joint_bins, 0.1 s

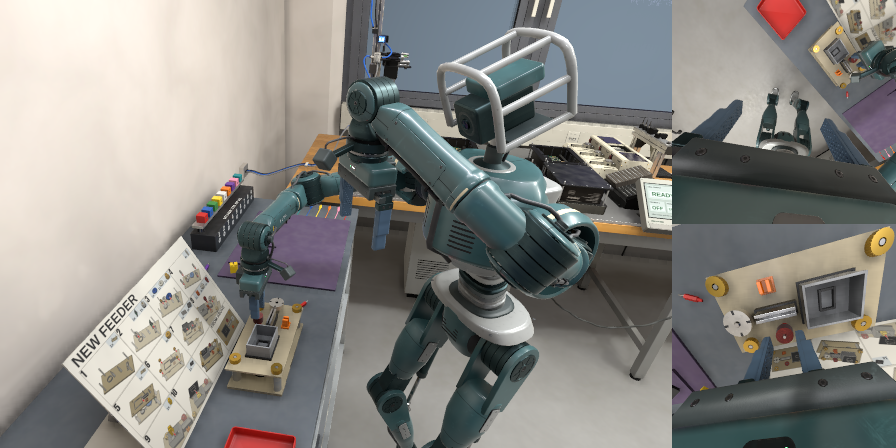R joints 71 32 -75 83 -107 92 -99, 523 -160 121, 0 0 -100, 53 85 0, 32. L joints 118 27 -77 88 -63 115 -109, 403 105 476, 0 0 -100, 0 -100 0, 110. Torso joints 453. Base. Camera 721 656 824, -39 -79 -48, -91 41 5

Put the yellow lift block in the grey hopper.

128 138 130 135 131 129 121 75 128 128 128 128 128 128 128 255 128 128 128 128
